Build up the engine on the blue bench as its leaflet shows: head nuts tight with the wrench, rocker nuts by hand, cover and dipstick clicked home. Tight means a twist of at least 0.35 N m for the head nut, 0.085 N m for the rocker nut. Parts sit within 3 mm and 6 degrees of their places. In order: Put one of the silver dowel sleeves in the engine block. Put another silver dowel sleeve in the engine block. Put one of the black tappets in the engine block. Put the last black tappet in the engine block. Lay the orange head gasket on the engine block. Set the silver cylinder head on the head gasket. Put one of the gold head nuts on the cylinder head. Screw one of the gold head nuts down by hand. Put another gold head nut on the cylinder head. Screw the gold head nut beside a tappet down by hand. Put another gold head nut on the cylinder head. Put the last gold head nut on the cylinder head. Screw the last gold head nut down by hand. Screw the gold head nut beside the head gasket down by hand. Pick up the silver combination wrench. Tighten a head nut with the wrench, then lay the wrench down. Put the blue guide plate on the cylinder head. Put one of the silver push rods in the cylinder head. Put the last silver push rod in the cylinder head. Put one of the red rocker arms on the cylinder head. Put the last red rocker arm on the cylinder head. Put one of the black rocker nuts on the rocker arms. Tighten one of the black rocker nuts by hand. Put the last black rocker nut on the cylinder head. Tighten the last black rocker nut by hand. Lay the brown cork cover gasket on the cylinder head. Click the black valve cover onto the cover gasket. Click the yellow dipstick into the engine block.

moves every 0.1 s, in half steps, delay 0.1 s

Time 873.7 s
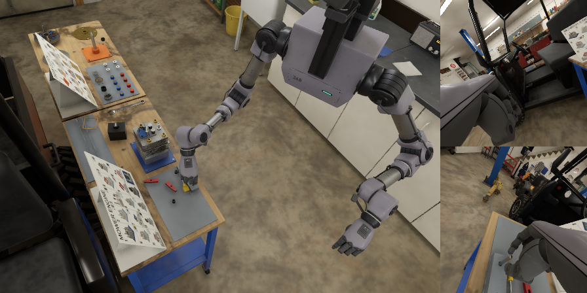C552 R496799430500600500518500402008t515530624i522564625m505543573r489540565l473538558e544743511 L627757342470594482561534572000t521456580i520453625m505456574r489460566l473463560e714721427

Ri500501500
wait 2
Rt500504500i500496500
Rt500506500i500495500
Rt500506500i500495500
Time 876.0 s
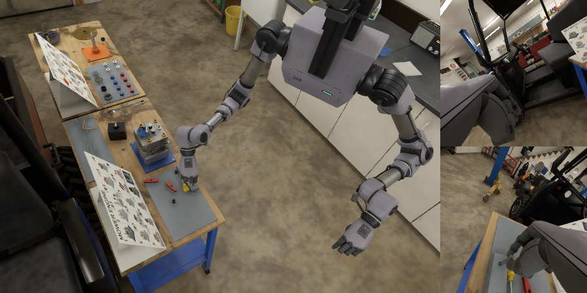C552 R496799430500600500518500402000t515538624i521556626m505544566r488542560l473538554e544743512 L627757342470594482561534572000t521456580i520453625m505456574r489460566l473463560e714721427

R500474500
R498470498
R498470498
R498464500
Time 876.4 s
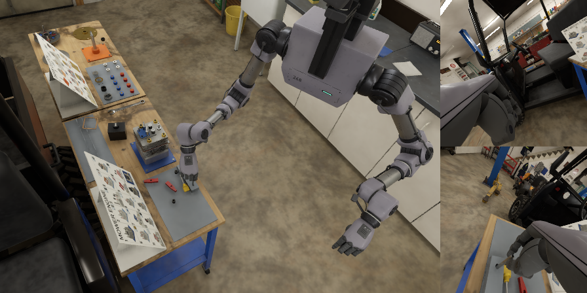C552 R496793430500600500518500402000t515538624i521556626m505544566r488542559l473539554e543743513 L627757342470594482561534572000t521456580i520453625m505456574r489460566l473463560e714721427

R491454504
R479444509
R462444514500498500500
R453450518
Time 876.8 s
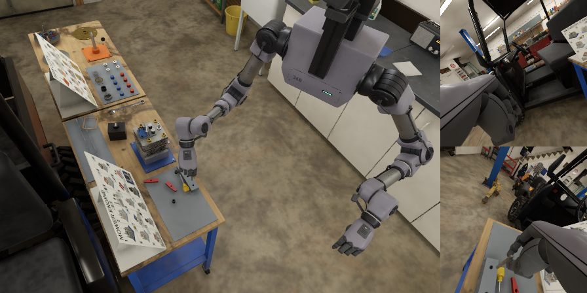C552 R494784431500600500518500402000t515538624i521556626m505544566r488542559l473539554e539741515 L627757342470594482561534572000t521456580i520453625m505456574r489460566l473463560e714721427

R449456521500498498500
R450456523500498498500
R450456523500496500500
R450456523
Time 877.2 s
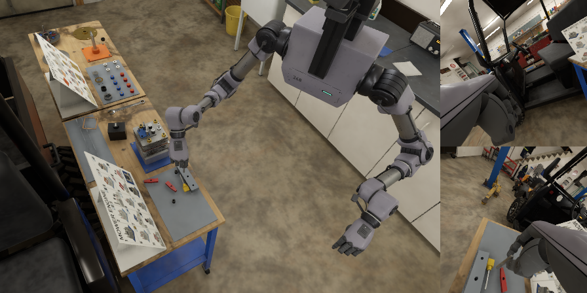C552 R484774435500600500519500402000t515538624i521556626m505544566r488542559l473539554e526735521 L627757342470594482561534572000t521456580i520453625m505456574r489460566l473463560e714721427

R447456521500498500500
R447454521t503505499i500494498
R449454519500498498500
R449458521
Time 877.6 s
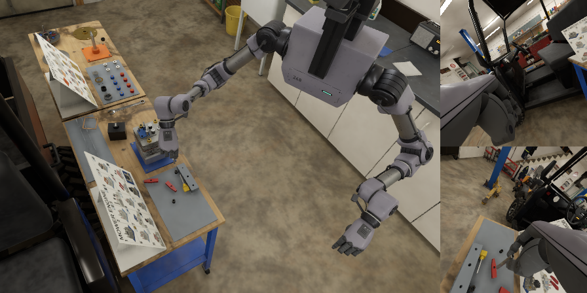C552 R473765439500600500521500402000t515538624i521556626m505544566r488542559l473539554e514727526 L627757342470594482561534572000t521456580i520453625m505456574r489460566l473463560e714721427

R446462524500498500500
R445468528
R442478533
R440488535
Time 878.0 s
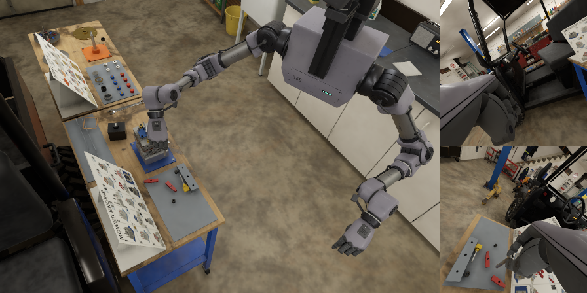C552 R462757444500600500523500403000t516537624i521556626m505544566r488542559l473539554e505717530 L627757342470594482561534572000t521456580i520453625m505456574r489460566l473463560e714721427

R440494537
R440494537
R441494539
R443496541
